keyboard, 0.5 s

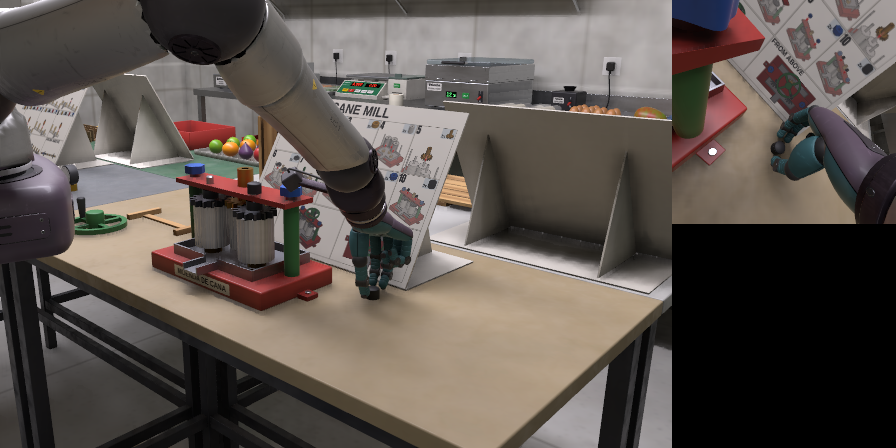R 56 368 947, 0 100 0, 48 0 88, 30, tips 15 24 124, 24 70 125, 6 69 125, -10 40 66, -21 39 59. Base. Camera 391, 0 28 96, 100 -1 0

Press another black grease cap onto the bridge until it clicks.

> f1 s1 x30 thumb 1 13 -4 index -1 -5 -2 middle -1 -6 -3 ring 0 0 -3 little -1 0 -1
